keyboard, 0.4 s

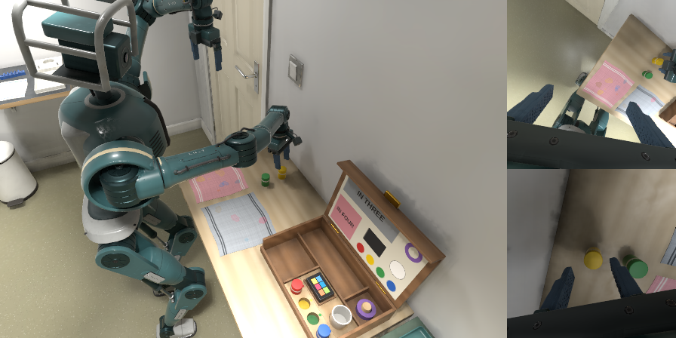R 115 862 931, 12 99 -8, -57 0 -82, 54. L -161 533 1091, 1 100 0, 72 0 -70, 110. Base. Camera 944, 0 70 72, 100 0 0

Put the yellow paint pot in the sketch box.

R> d2 f21 s2
